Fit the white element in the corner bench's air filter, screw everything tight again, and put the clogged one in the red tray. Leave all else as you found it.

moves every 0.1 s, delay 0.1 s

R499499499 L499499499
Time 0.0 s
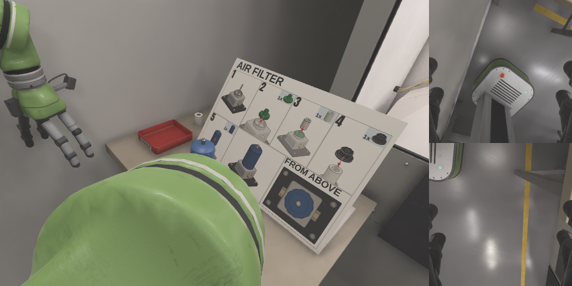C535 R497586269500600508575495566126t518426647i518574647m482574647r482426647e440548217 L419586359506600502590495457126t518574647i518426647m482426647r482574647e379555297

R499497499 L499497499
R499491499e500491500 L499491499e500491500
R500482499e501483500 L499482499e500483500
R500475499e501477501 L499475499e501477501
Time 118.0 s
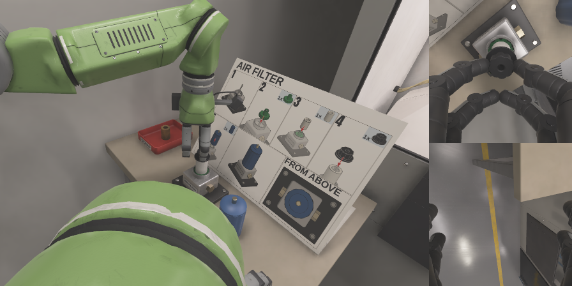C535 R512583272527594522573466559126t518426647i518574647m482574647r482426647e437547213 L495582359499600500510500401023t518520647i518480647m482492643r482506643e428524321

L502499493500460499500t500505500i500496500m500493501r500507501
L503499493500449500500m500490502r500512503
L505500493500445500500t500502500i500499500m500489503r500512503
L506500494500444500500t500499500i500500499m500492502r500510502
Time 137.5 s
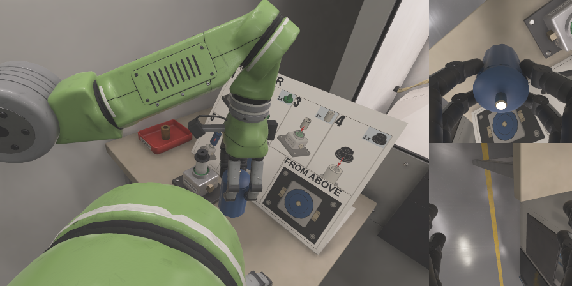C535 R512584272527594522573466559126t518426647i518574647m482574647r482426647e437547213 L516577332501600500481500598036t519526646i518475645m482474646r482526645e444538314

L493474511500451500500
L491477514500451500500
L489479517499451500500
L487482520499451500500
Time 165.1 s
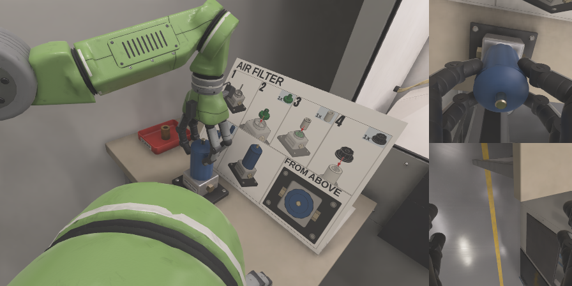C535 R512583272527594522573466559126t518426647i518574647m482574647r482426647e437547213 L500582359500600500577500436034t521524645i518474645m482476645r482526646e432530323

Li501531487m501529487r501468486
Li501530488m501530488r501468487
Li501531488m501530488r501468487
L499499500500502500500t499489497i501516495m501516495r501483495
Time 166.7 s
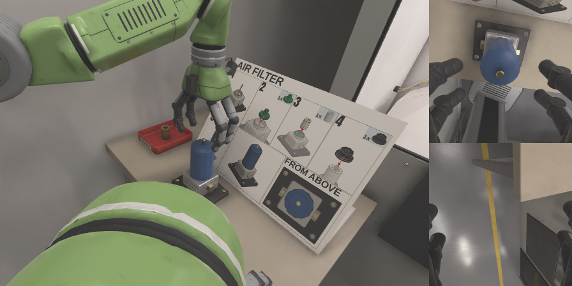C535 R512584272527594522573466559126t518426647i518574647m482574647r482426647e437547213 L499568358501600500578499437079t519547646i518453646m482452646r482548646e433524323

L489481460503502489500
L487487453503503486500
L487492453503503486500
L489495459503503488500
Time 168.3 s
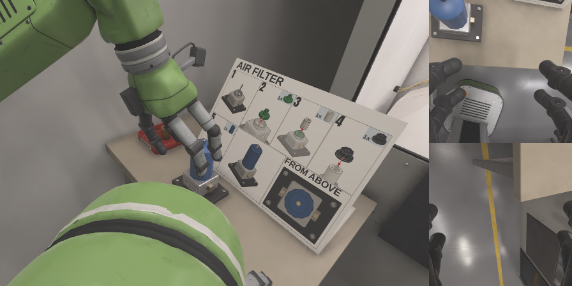C535 R512584272527594522573466559126t518426647i518574647m482574647r482426647e437547213 L494559328533594508570482431080t518548646i518452646m482452646r482548646e407535306

hold
hold
hold
hold
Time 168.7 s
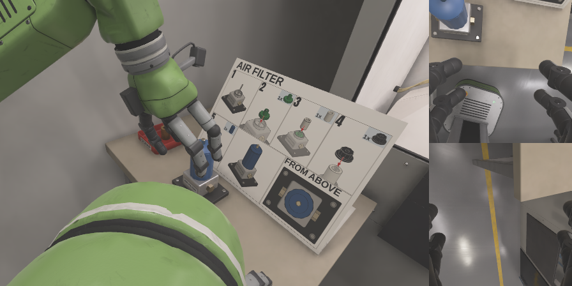C535 R512584272527594522573466559126t518426647i518574647m482574647r482426647e437547213 L494559328533594508570482431080t518548646i518452646m482452646r482548646e407535306

done
